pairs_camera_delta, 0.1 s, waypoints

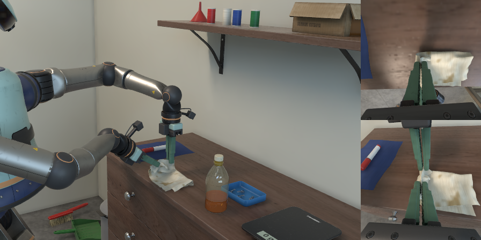R -86 146 1403, 57 39 73, 62 38 -69, 4. L -35 138 1440, -3 96 26, 61 23 -76, 3. Camera 581, 3 -96 -28

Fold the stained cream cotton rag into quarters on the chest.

R: position x=-8 y=+3 z=+9 rotation rx=+2.7 ry=+0.9 rz=-0.9 grip=+2 | L: position x=-6 y=+1 z=+9 rotation rx=-0.5 ry=+0.2 rz=+0.3 grip=+2
